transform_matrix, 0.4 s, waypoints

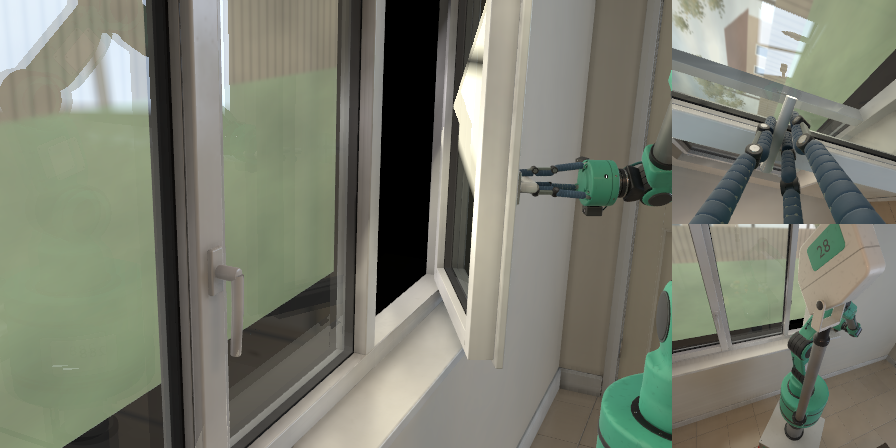R 69 -528 1362, 96 -29 0, -26 -83 -49, 26. Camera 1000 962 1752, -31 -91 -28, -95 32 2
matrix: -0.142 -0.255 0.956 0.069 -0.471 -0.832 -0.292 -0.528 0.871 -0.492 -0.002 1.362; gripper: 0.026

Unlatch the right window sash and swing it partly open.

matrix: -0.123 -0.230 0.966 0.053 -0.459 -0.850 -0.260 -0.524 0.880 -0.475 -0.001 1.367; gripper: 0.000
